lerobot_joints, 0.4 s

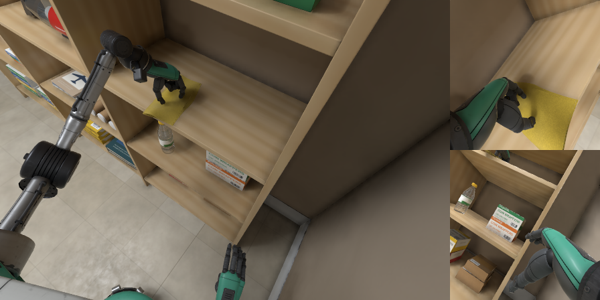R joints -10 20 -17 123 -59 -4 72, 478 -86 577, 64 33 -69, 69 15 71, 96, tips 15 -12 123, 21 106 124, 4 106 125, -13 107 122, -28 104 102. L joints 99 35 -26 63 59 -93 -19, 728 323 896, 1 -1 -100, -89 46 -1, 29, tips 15 -16 125, 14 -78 126, 6 -43 74, -10 -40 66, -21 -39 59. Torso joints 59. Camera 357 -82 1385, 51 26 -82, 55 -83 8
{"right_j1.pos": -10.3, "right_j2.pos": 20.0, "right_j3.pos": -17.1, "right_j4.pos": 123.2, "right_j5.pos": -58.5, "right_j6.pos": -4.2, "right_j7.pos": 72.3, "right_grip.pos": 100, "right_thumb_x.pos": 14.9, "right_thumb_y.pos": -12.1, "right_thumb_z.pos": 123.0, "right_index_x.pos": 21.1, "right_index_y.pos": 105.7, "right_index_z.pos": 124.2, "right_middle_x.pos": 4.0, "right_middle_y.pos": 106.4, "right_middle_z.pos": 125.3, "right_ring_x.pos": -12.5, "right_ring_y.pos": 106.8, "right_ring_z.pos": 121.6, "right_little_x.pos": -28.1, "right_little_y.pos": 104.4, "right_little_z.pos": 102.2, "left_j1.pos": 98.9, "left_j2.pos": 35.4, "left_j3.pos": -25.5, "left_j4.pos": 62.6, "left_j5.pos": 58.9, "left_j6.pos": -92.8, "left_j7.pos": -18.5, "left_grip.pos": 31, "left_thumb_x.pos": 14.7, "left_thumb_y.pos": -16.1, "left_thumb_z.pos": 124.6, "left_index_x.pos": 14.5, "left_index_y.pos": -77.6, "left_index_z.pos": 125.8, "left_middle_x.pos": 6.1, "left_middle_y.pos": -43.4, "left_middle_z.pos": 74.3, "left_ring_x.pos": -9.8, "left_ring_y.pos": -40.1, "left_ring_z.pos": 66.2, "left_little_x.pos": -20.9, "left_little_y.pos": -39.3, "left_little_z.pos": 59.1, "t1.pos": 58.9}

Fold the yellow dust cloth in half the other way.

{"right_j1.pos": -10.2, "right_j2.pos": 20.2, "right_j3.pos": -17.1, "right_j4.pos": 123.3, "right_j5.pos": -58.4, "right_j6.pos": -4.4, "right_j7.pos": 72.3, "right_grip.pos": 100, "right_thumb_x.pos": 14.9, "right_thumb_y.pos": -12.0, "right_thumb_z.pos": 123.1, "right_index_x.pos": 21.1, "right_index_y.pos": 105.6, "right_index_z.pos": 124.3, "right_middle_x.pos": 3.9, "right_middle_y.pos": 106.3, "right_middle_z.pos": 125.3, "right_ring_x.pos": -12.6, "right_ring_y.pos": 106.7, "right_ring_z.pos": 121.6, "right_little_x.pos": -28.2, "right_little_y.pos": 104.3, "right_little_z.pos": 102.2, "left_j1.pos": 96.1, "left_j2.pos": 37.7, "left_j3.pos": -22.9, "left_j4.pos": 66.3, "left_j5.pos": 64.7, "left_j6.pos": -96.7, "left_j7.pos": -24.7, "left_grip.pos": 32, "left_thumb_x.pos": 14.2, "left_thumb_y.pos": -14.1, "left_thumb_z.pos": 124.6, "left_index_x.pos": 15.5, "left_index_y.pos": -75.6, "left_index_z.pos": 124.8, "left_middle_x.pos": 6.1, "left_middle_y.pos": -43.4, "left_middle_z.pos": 74.2, "left_ring_x.pos": -10.0, "left_ring_y.pos": -40.2, "left_ring_z.pos": 65.3, "left_little_x.pos": -21.3, "left_little_y.pos": -39.4, "left_little_z.pos": 58.7, "t1.pos": 58.6}
